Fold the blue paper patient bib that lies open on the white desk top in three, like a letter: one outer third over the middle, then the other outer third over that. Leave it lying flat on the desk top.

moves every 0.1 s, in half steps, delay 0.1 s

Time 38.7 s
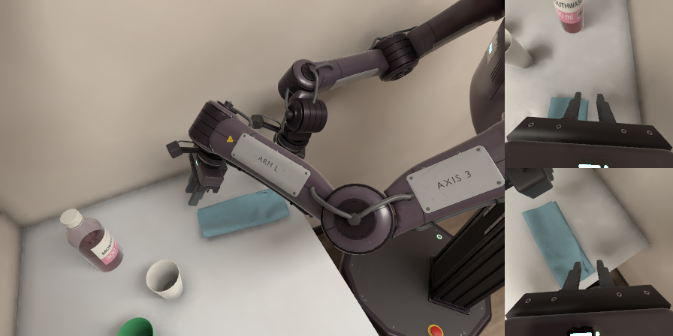C550 R505658370463593504512500599030e585610421 L458657355453587485469500595029e538600305

R507500486501496503471 L510500485500500500471
R515506467501490506500 L520506467501500498500
R519510450502486508500 L527512453502500497500
R522514442500484510500 L532516446501502496500
R522518447499484509500 L531520451501502496500
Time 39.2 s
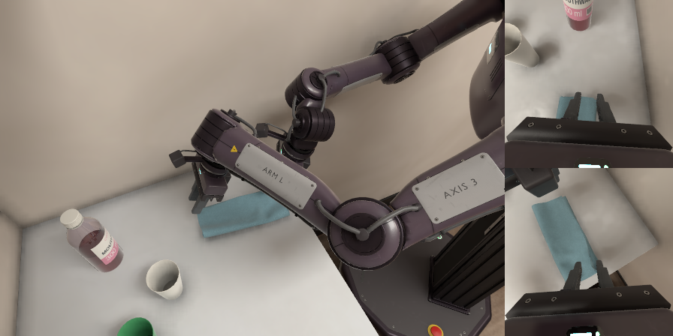C550 R507660364460591502505500600020e586611421 L461659348454588485469500595029e540601298

R516522458498486506500 L525524459
R510524475499492504500 L517528475501500498500
R506528487499496504500 L508530488
R505528496499498502500 L505528496
R503522502 L504522498
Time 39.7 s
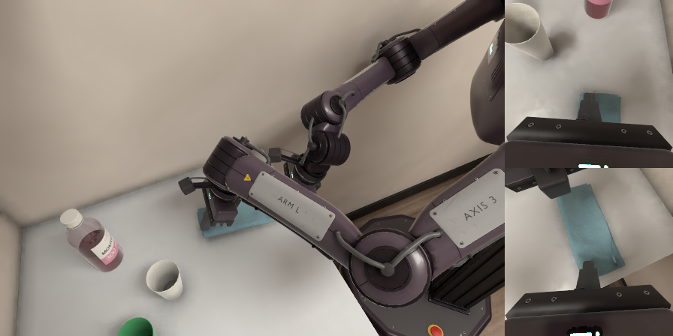C550 R510666353454589498495500600000e586611422 L466666339456589487470500596000e545603289

R503512502 L503512499
hold
R503498499
hold
hold
hold
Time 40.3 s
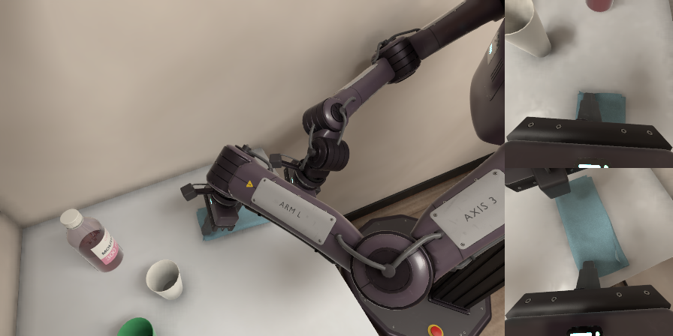C550 R510670353454589498495500600000e586611422 L466670339456589487470500595000e546604288

L503496502
L502496504
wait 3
R502494501 L503494499
R502484501e496482499 L503482499e495482504
R503470502e496466499 L502468501e495466504
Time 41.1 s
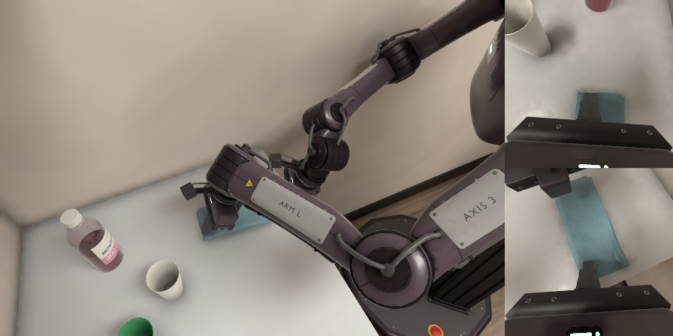C550 R510669353454589498495500600000e586611422 L466670339456589487470500596000e545604289

R503456502e498458499 L503454502e497460505
R504446501e499458497 L504448501e497460505
R503452499e498458496 L504452501e497460505
R502460501e498460496 L503460499e497462505
R502462501e498460499 L502462501e498462506
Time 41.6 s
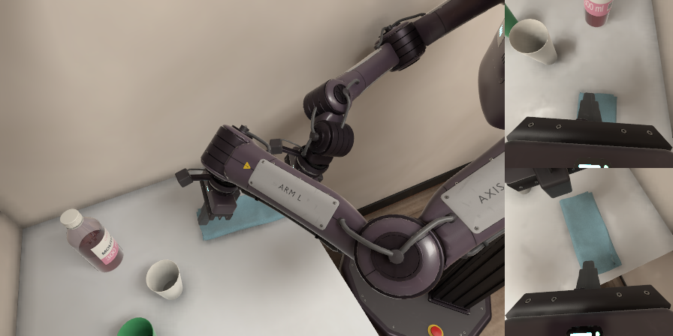C550 R510658353454589497494500600000e586601422 L466658339456589487470500595000e545593289

R502458501e498458499 L502458501e498460506
R503458502e498456499 L504458501e498460503
R503460502e498458499 L504460501e498460503
R502460501e498458499 L503460499e497460505
R502466501e498458499 L502464501e498462506
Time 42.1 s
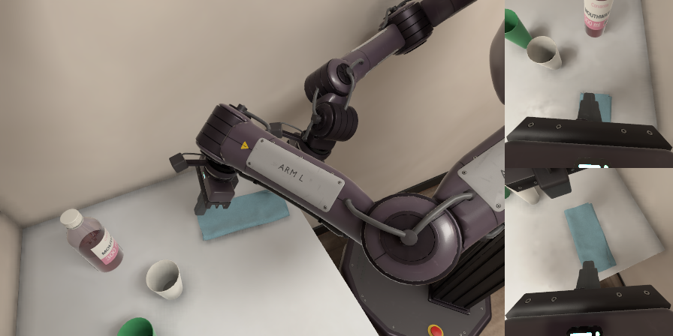C550 R510648353454589498495500600000e586590422 L466648339456589487470500595000e545582289

R504476501e497460501 L503474502e499466504
Re497478501
hold
R502498501 L503498499
hold
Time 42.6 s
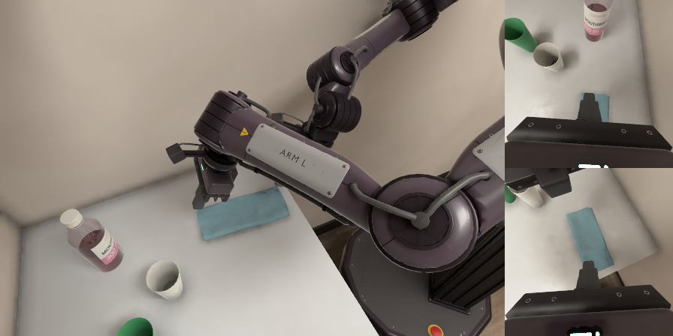C550 R510643353454589498495500600000e586584422 L466643339456589486470500595000e545576289

hold
R502496501500500500540 L503496502500500500540
R503496502500500500540 L503496502500500500540
R503498502500500500540 L502496501500500500540
R503498502500500500540 L502498501500500500540
